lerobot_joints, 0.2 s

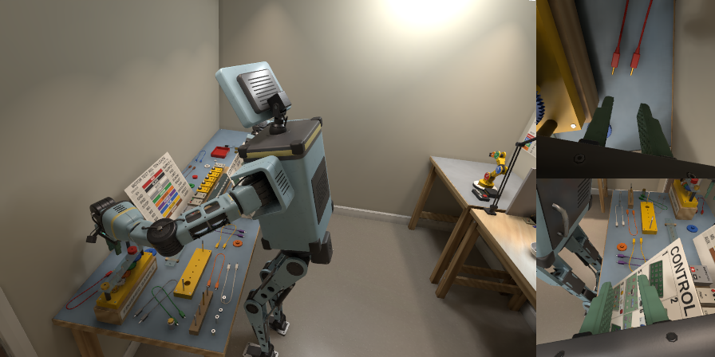R joints 3 74 18 131 129 -79 99, 272 -258 307, -16 79 -59, 91 35 23, 30. L joints 75 48 -57 67 70 -86 -85, 564 426 116, 4 -5 -100, 99 -15 4, 30. Torso joints 475. Base. Camera -261 1066 995, 27 -83 -49, -93 -35 8
{"right_j1.pos": 2.7, "right_j2.pos": 73.7, "right_j3.pos": 18.4, "right_j4.pos": 131.3, "right_j5.pos": 129.0, "right_j6.pos": -79.0, "right_j7.pos": 98.7, "right_grip.pos": 28, "left_j1.pos": 75.4, "left_j2.pos": 47.7, "left_j3.pos": -57.3, "left_j4.pos": 67.1, "left_j5.pos": 70.1, "left_j6.pos": -86.2, "left_j7.pos": -85.4, "left_grip.pos": 28, "t1.pos": 474.7, "forward.pos": 0.0, "left.pos": 0.0, "turn_left.pos": 0.0}

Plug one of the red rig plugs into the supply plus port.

{"right_j1.pos": 2.7, "right_j2.pos": 73.6, "right_j3.pos": 18.5, "right_j4.pos": 131.3, "right_j5.pos": 129.0, "right_j6.pos": -79.0, "right_j7.pos": 98.7, "right_grip.pos": 28, "left_j1.pos": 74.5, "left_j2.pos": 45.7, "left_j3.pos": -57.7, "left_j4.pos": 61.0, "left_j5.pos": 69.1, "left_j6.pos": -82.9, "left_j7.pos": -90.3, "left_grip.pos": 28, "t1.pos": 474.7, "forward.pos": -0.1, "left.pos": 0.0, "turn_left.pos": 0.0}
